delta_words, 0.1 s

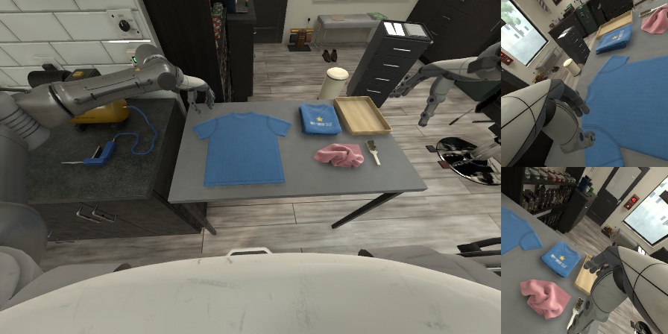R 437 300 391, 0 100 0, -5 0 100, 104, tips 9 -10 133, 25 112 135, 7 113 135, -11 113 131. L -193 451 578, 0 100 0, -74 0 -68, 36, tips 15 -28 133, 24 -78 135, 6 -82 135, -11 -82 131. Base. Camera 613, 0 84 54, 100 0 0

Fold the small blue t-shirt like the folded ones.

R right 0 L left 16 down 18 away 7 cw 10 open 9t498508501i501497500m500501501r500500500
